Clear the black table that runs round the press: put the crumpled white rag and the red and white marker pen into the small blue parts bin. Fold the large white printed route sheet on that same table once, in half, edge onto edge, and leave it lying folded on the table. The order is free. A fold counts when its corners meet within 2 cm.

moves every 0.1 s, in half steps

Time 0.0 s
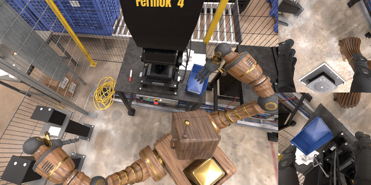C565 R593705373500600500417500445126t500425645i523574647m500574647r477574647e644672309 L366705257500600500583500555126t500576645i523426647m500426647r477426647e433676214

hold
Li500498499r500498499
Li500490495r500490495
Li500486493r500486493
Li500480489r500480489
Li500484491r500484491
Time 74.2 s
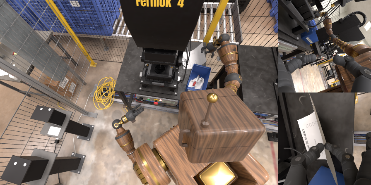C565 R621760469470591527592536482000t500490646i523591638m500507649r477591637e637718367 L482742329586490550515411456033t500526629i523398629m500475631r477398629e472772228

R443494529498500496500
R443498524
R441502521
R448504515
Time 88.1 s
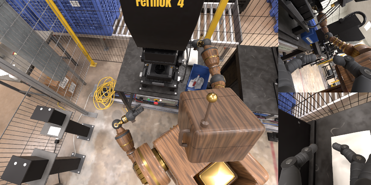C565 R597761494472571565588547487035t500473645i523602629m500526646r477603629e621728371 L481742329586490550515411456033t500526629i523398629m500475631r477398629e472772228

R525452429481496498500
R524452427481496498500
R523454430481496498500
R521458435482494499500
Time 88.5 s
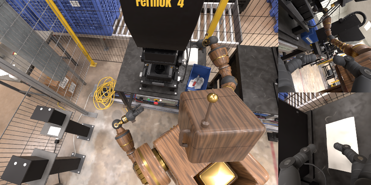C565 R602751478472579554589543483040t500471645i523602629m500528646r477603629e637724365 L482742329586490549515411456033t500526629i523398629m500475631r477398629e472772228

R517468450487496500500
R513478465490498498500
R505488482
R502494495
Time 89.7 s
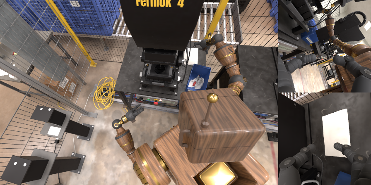C565 R605746470472583548590540482040t500471645i523602629m500528646r477603629e644717362 L482742329586490549515411456033t500526629i523398629m500475631r477398629e472772228

hold
hold
hold
hold
hold
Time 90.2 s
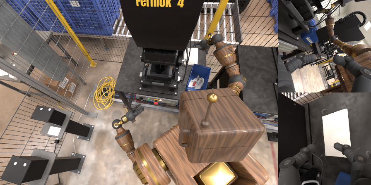C565 R605746471472583548590540482040t500471645i523602629m500528646r477603629e644718362 L482742329586490550515411456033t500526629i523398629m500475631r477398629e472772228

hold
hold
R503500497
R503498497 L501498497
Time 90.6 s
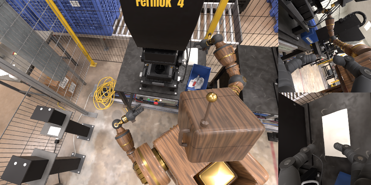C565 R606747470472583548590540482040t500471645i523602629m500528646r477603629e645717362 L482742329586490549515411456033t500526629i523398629m500475631r477398629e472772228

hold
R495500503
hold
hold
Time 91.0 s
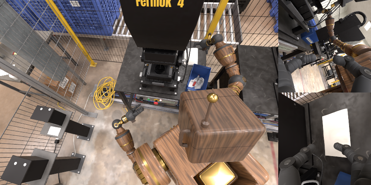C565 R605747471472583548590540482040t500471645i523602629m500528646r477603629e644718362 L481742329586490550515411456033t500526629i523398629m500475631r477398629e472772228

hold
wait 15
R503498497
R505500497
done
